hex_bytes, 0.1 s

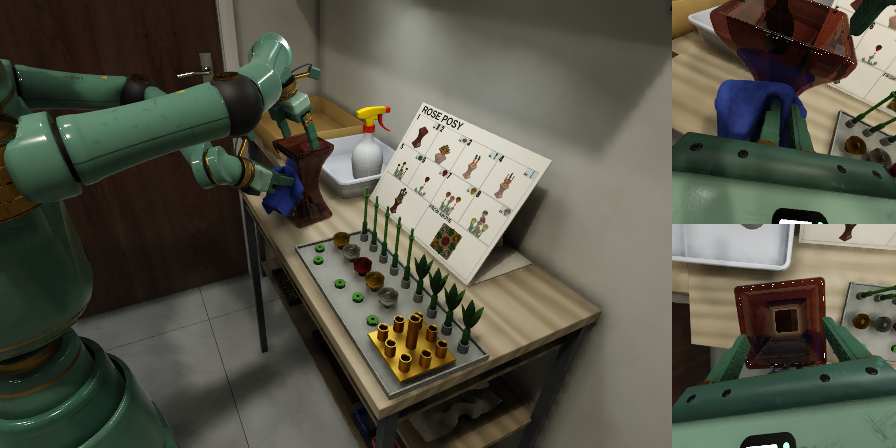R -83 374 976, 24 94 24, 70 0 -71, 94. L -117 465 933, 64 44 63, 70 0 -71, 11. Base. Camera 1393, 1 53 84, 100 -1 0

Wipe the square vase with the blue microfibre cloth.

8008008008008008002547B77A183380979A800F09800800800
